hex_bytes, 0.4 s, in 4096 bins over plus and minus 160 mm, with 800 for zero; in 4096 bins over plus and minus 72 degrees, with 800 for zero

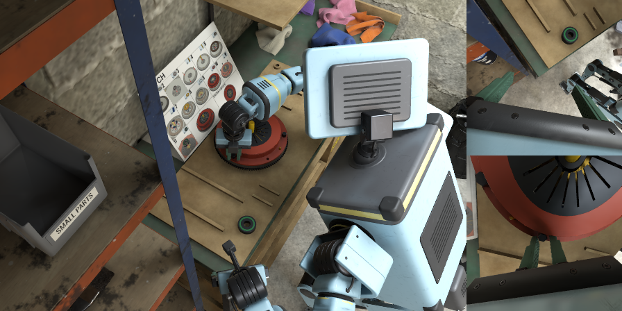R 1 1166 808, 0 100 0, 100 0 -4, 21. L 11 1083 381, -9 88 47, 98 0 19, 110. Base. Camera 1237, 0 82 57, 100 0 0

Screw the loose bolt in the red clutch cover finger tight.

8008008008018007FAFFF800800800800800800000800800800
